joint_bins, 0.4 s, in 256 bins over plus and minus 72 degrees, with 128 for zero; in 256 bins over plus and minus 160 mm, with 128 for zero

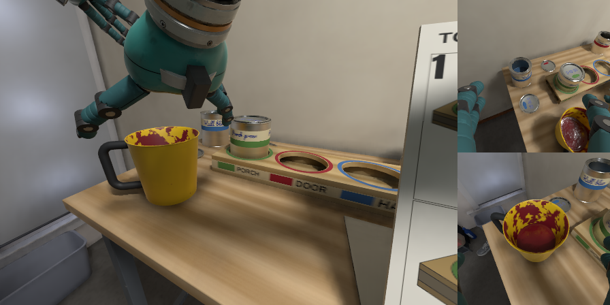R joints 94 18 -72 110 46 -63 148, 365 236 159, 37 65 -67, 87 -49 1, 126, tips 0 -94 132, 12 92 135, -12 92 135. L joints 20 78 28 106 -88 78 -95, 476 430 314, 72 -33 -61, -42 -91 0, 126, tips 0 75 145, 12 -74 147, -12 -74 147. Torso joints 481. Base. Head 28 22. Camera 190 44 213, 82 44 -37, 47 -88 0

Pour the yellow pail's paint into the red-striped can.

122 116 120 107 120 140 124 255 128 133 132 128 122 131 128 122 131 128 128 128 128 128 128 128 255 128 128 128 128 128 128 128 128 128 128 128 128 128 128 128
